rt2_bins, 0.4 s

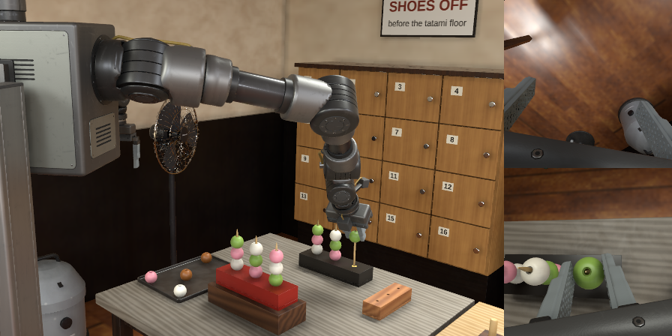R 533 -682 132, 56 -23 -80, -39 -92 0, 31. L 650 44 277, 0 0 -100, 0 100 0, 110. Camera -961 -617 658, 96 14 -23, 15 -99 1

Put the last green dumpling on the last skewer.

0 129 128 86 129 128 128 207 128 128 128 128 128 128 0
